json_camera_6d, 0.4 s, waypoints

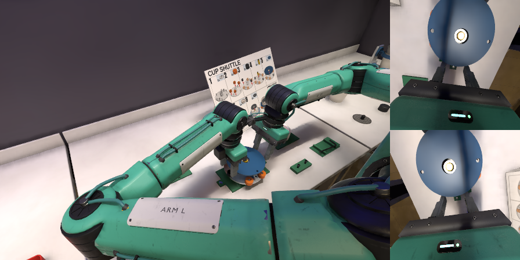R 233 77 755, -11 81 57, -50 -54 67, 45. L 109 122 698, 9 75 66, 51 54 -67, 44. Base. Camera 1471, 0 -77 -64
{"right": {"position": [0.233, 0.077, 0.755], "rotation": [-0.857, 0.215, -0.467, -0.503, -0.540, 0.675], "gripper": 0.045}, "left": {"position": [0.109, 0.122, 0.698], "rotation": [0.858, -0.394, 0.329, 0.505, 0.538, -0.674], "gripper": 0.044}, "base": [0.000, 0.000, 0.000]}

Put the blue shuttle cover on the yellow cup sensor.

{"right": {"position": [0.228, 0.084, 0.754], "rotation": [-0.855, 0.196, -0.481, -0.503, -0.539, 0.676], "gripper": 0.044}, "left": {"position": [0.115, 0.124, 0.704], "rotation": [0.856, -0.414, 0.311, 0.505, 0.540, -0.673], "gripper": 0.044}, "base": [0.000, 0.000, 0.000]}
